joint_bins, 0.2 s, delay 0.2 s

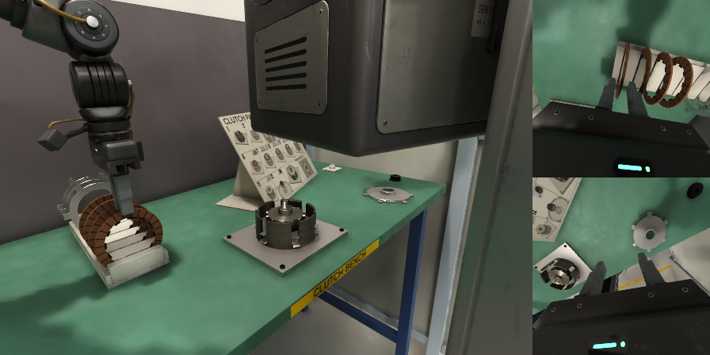R joints 117 41 -117 125 -72 12 -9, 442 -282 242, 0 0 -100, 0 -100 0, 58. L joints 103 53 -121 134 -70 -8 95, 373 334 140, 0 0 -100, 95 30 0, 22. Torso joints 831. Base. Camera -177 302 328, 87 -40 -29, -43 -90 -4

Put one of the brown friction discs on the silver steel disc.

128 128 128 128 128 128 128 133 128 128 128 128 128 128 128 51 128 128 128 128
